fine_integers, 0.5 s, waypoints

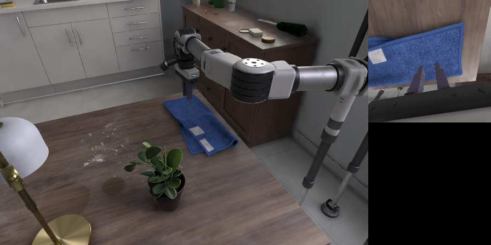R 620 -443 828, 0 0 -100, 12 -99 0, 23. Camera 914 356 1321, -26 -76 -60, -94 35 -3
61974,-44307,82819,31348,1877,-19,2311

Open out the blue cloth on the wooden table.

65875,-35007,81278,31387,1492,-107,2311
